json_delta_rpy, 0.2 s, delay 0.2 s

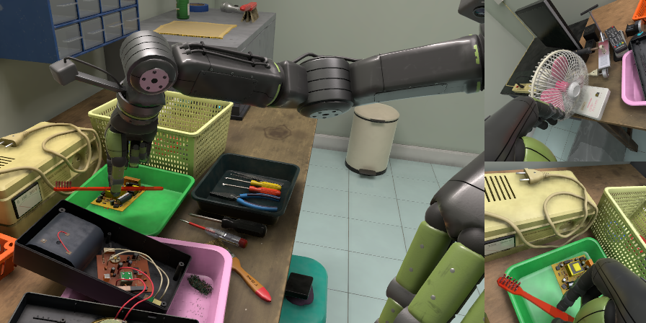R 585 -538 87, 26 20 -94, -15 -96 -25, 1, tips 15 34 124, 16 56 126, 6 45 63, -10 42 56, -22 42 51. L 510 -37 244, 0 0 -100, -100 0 0, 96, tips 15 12 123, 21 -106 124, 4 -106 125, -13 -107 122, -28 -104 102. Camera 715 37 437, -48 -74 -47, -85 53 4

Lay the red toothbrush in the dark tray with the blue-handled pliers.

{"right": {"position": {"x": -12.3, "y": 4.0, "z": 0.1}, "rotation": {"roll": -0.8, "pitch": 0.7, "yaw": 1.0}, "grip": 0.00}}
